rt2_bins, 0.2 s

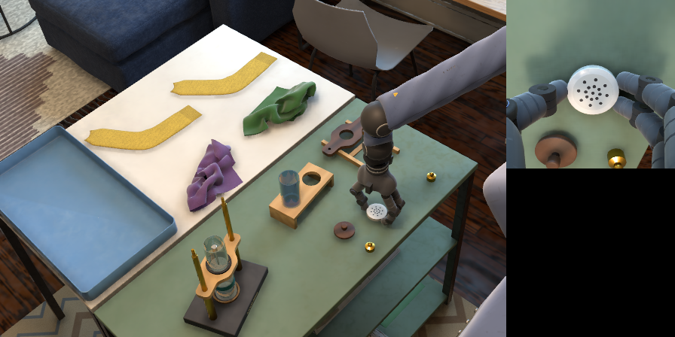R 683 -226 22, 0 0 -100, -95 -32 0, 51, tips 0 -36 176, 15 37 178, -15 37 178. Camera -234 614 1576, 60 -31 -73, -56 -82 -11

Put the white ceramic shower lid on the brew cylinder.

0 128 128 128 128 128 128 197 128 130 127 128 125 127 128 125 127
